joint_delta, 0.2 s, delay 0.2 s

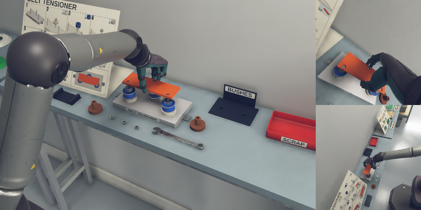R joints 25 29 31 90 -28 29 17, 642 4 977, 0 -1 -100, 100 2 0, 52, tips 17 12 124, 24 79 125, 7 79 125, -10 43 56, -22 42 51. Torso joints 606. Base. Camera -100 -523 1641, 64 43 -64, 52 -85 -6

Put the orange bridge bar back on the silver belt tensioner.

R495503495504496492505485t502533492i498483497m499484496r500500500l500500500 B500500500
